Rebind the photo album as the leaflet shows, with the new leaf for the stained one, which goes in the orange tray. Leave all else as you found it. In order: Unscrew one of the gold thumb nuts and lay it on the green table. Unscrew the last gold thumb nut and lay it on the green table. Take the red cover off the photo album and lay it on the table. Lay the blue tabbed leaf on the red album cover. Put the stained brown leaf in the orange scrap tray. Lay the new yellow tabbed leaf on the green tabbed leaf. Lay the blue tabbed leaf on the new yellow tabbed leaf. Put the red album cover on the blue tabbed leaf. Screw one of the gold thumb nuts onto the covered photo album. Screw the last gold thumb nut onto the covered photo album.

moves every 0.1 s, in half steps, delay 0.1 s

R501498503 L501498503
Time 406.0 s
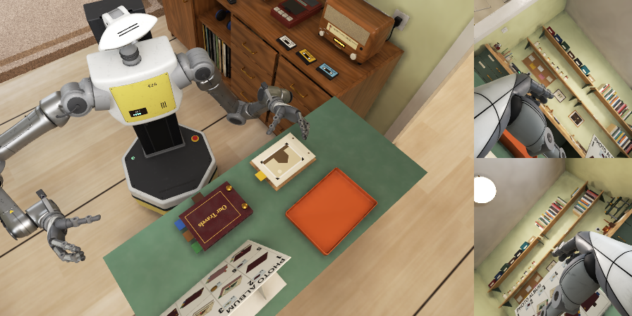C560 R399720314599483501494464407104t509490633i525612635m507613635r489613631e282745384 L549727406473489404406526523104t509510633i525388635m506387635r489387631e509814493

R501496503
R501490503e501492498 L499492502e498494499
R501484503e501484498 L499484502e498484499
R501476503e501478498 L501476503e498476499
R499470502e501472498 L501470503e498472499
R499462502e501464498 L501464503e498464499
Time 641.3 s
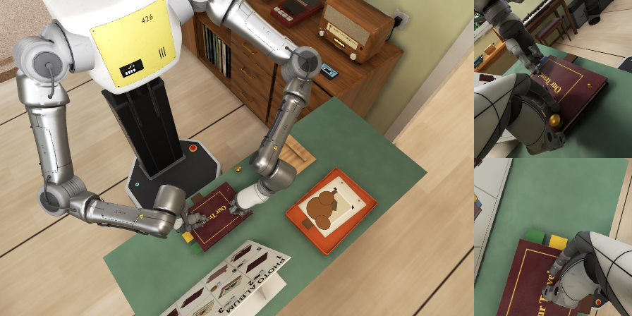C560 R476762335567570523434571476010t516532634i516570635m506547580r489544571e376718343 L514765351502600502588497547036t514475634i526423635m507423635r489457571e556679437

L493500503496406502500
L492498502496404499500
L496498499496398499500
L498500499497392498500
L498500499498390496500
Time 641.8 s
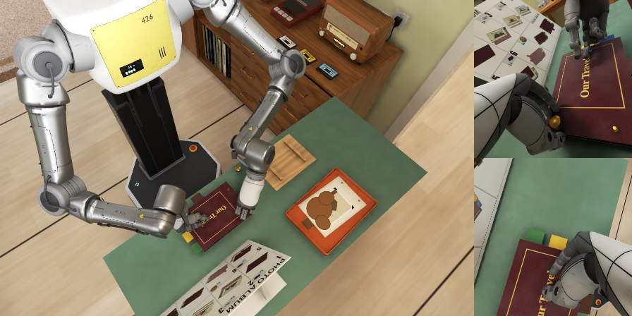C560 R476762335567570523434571476010t516532634i516570635m506547580r489544571e376718343 L513764351499600502518499598036t514475634i526423635m507423635r489457571e547704458

L497500501498390496500
Ri497525501 L497500501498390496500
L497498501501390496500e380550442
L496498499501390496500e398526423
L496500499502402494500
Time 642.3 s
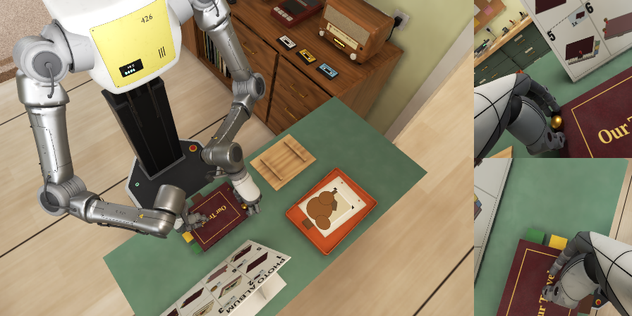C560 R476762335567570523434571476010t516532634i516570635m506547580r489544571e376718343 L513764351498600500424498565036t514475634i526423635m507423635r489457571e515727453

L496498499503442495500
Ri496524502 L497498501502480497500
hold
Lt500499500i499501500m500501500
Lt501496500i499504500m500504500
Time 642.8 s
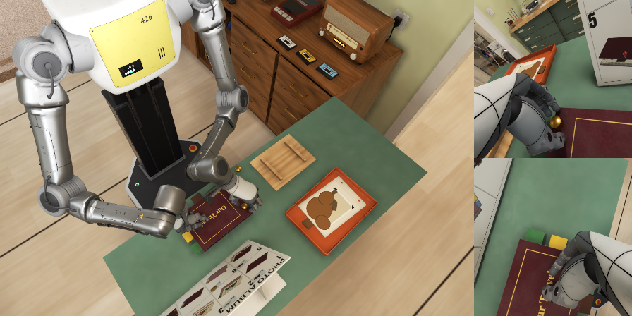C560 R476762335567570523434571476010t516532634i516569635m506547580r489544571e376718343 L513764351500600500403500523036t514475634i526423635m507423635r489457571e502729443

Li500504500m500504500
Lt501497500i500504500m500504500
Lt500497500i500504500m500504500
Li500504500m500504500
Lt500497500i500504500m500504500
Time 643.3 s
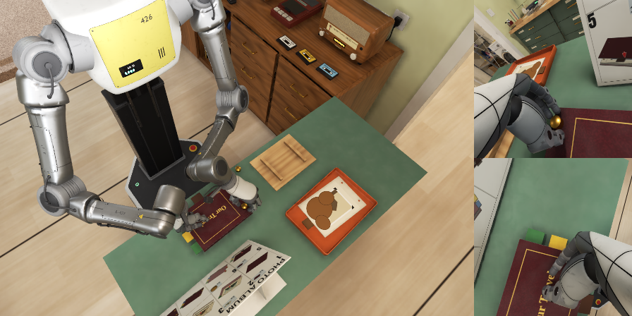C560 R476762335567570523434571476010t516532634i516569636m506547580r489544571e376718343 L513764351500600500403500523026t515471634i525429635m507429635r489457571e502729443

Lt500497500i500504500m500504500
Lt500497500i500504500m500504500
Lt500497500i500504500m500504500
Lt501497500i500499500m500500501
Li500502499m500501499
Lt500492498i499504499m500504498r500500498
Ri497525501 Lt501487496i499507498m499507497r500500497
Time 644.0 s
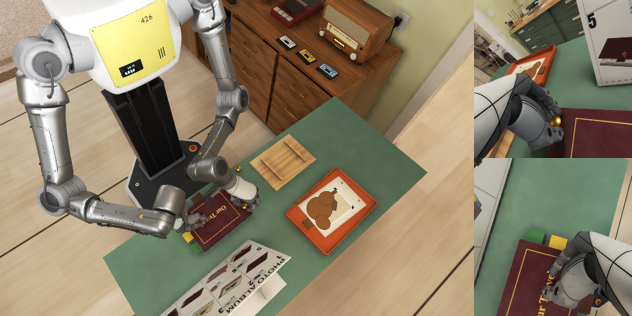C560 R476762335567570523434571476010t516532634i516569636m506547580r489544571e376718343 L513764351500600500403500523016t516466634i526434635m507434635r489457571e502729443

Lt501488496r500500497
Lt501487496i499508498m500507497r500500497
Lt501487496r500500497
Lt501487497r500500497
L500498500500512500500t501487497r500500497
L500498500500552500500t501487496r500499497e556492536
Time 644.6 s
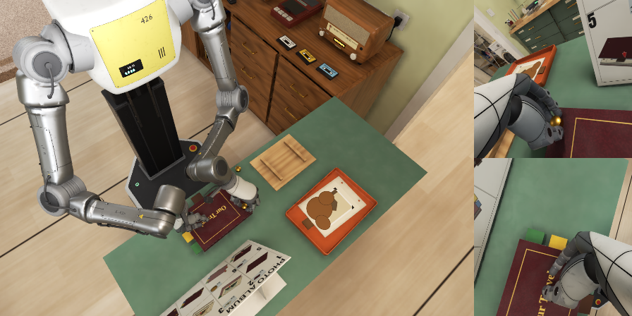C560 R476762335567570523434571476010t516532634i516569635m506547580r489544571e376718343 L513764351500600500403500523014t516465634i526436635m507435635r489457566e502729443

L502498501499590502500t501487496r500499497
L502498501499606502500t501487496e613468568
L502498501499608502500t501487496r500499498
L500498500499610502500t501487496e621432542
Ri496524501 L500498500499610502500t501487496r500498499
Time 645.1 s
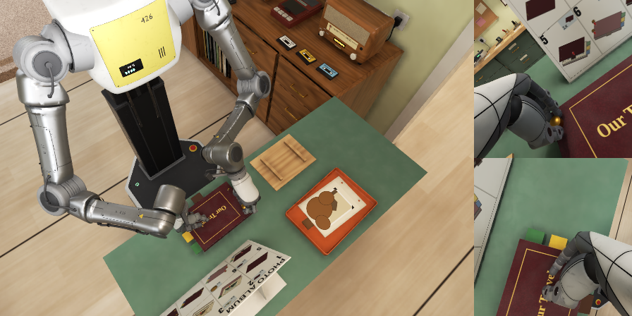C560 R476762335567570523434571476010t516532634i516570635m506547580r489544571e376718343 L513764351501600501447500585014t516466634i526436635m507435635r489455561e525722456

L499498502499610504500t501487496i499506498
L499498502501608506500t501487496
L499498502499602504500t501487496
L499498502499594504500t501487496
Ri496524502 L502498501502588504500t501487496
